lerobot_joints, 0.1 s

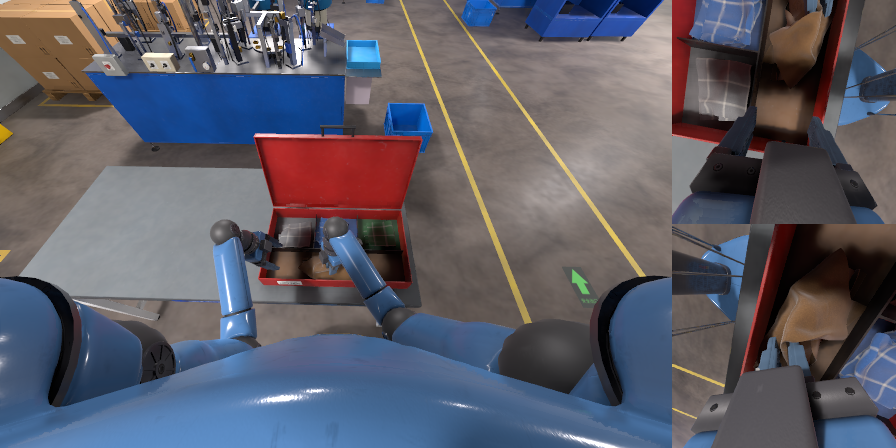R joints -31 11 88 10 -107 -85, 401 17 869, -20 7 -98, 87 47 -14, 16. L joints 16 -1 110 27 -109 -99, 427 215 926, 8 -42 -90, -100 2 -10, 75. Torso joints 759. Base. Head 0 58. Camera 99 0 1671, 53 0 -85, 0 -100 0
{"right_j1.pos": -30.6, "right_j2.pos": 11.0, "right_j3.pos": 88.0, "right_j4.pos": 9.9, "right_j5.pos": -106.6, "right_j6.pos": -84.7, "right_grip.pos": 18, "left_j1.pos": 15.7, "left_j2.pos": -1.2, "left_j3.pos": 110.1, "left_j4.pos": 26.8, "left_j5.pos": -109.1, "left_j6.pos": -99.0, "left_grip.pos": 79, "t1.pos": 759.2, "forward.pos": 0.0, "left.pos": 0.0, "turn_left.pos": 0.0, "pan.pos": -0.1, "tilt.pos": 58.0}

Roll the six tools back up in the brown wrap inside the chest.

{"right_j1.pos": -30.6, "right_j2.pos": 11.0, "right_j3.pos": 87.9, "right_j4.pos": 9.9, "right_j5.pos": -106.5, "right_j6.pos": -84.7, "right_grip.pos": 18, "left_j1.pos": 15.7, "left_j2.pos": -1.2, "left_j3.pos": 110.1, "left_j4.pos": 26.8, "left_j5.pos": -109.1, "left_j6.pos": -99.0, "left_grip.pos": 79, "t1.pos": 759.2, "forward.pos": 0.0, "left.pos": 0.1, "turn_left.pos": 0.0, "pan.pos": 0.0, "tilt.pos": 58.0}
